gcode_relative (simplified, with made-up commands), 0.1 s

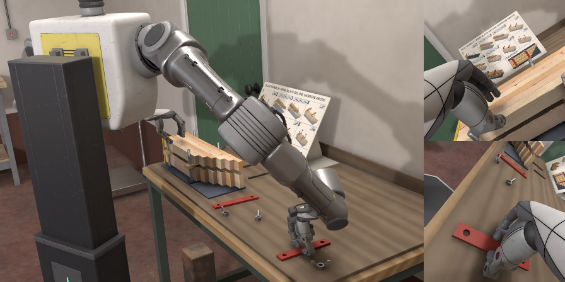R 176 -518 15, -6 -7 -100, 61 78 -9, 10, tips 16 31 121, 18 67 122, 7 47 72, -11 44 64. L 504 129 159, 25 -26 -93, -81 48 -35, 33, tips 15 -26 134, 24 -76 136, 7 -75 135, -11 -75 132. Base. Camera -906 -996 716, 79 54 -31, 54 -84 -8

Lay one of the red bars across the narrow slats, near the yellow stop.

T1 G91 G1 X-0.3 Y-0.3 Z0.8 A0.0 B0.0 C0.0 S0.3
T1 M100 (ring) 0.0 0.2 -1.3
T2 G91 G1 X2.0 Y16.9 Z15.9 A1.0 B1.2 C-1.5 S40.3
